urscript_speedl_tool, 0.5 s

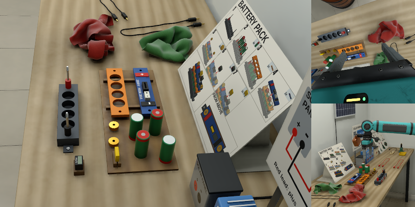R -147 440 965, 0 100 0, -13 0 99, 105. Camera 719, 7 65 75, 99 -11 0

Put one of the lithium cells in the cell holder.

speedl(in_tool([-0.110, -0.176, 0.067, 0.00, 0.00, -0.47]), a=5)
rq_move(50)
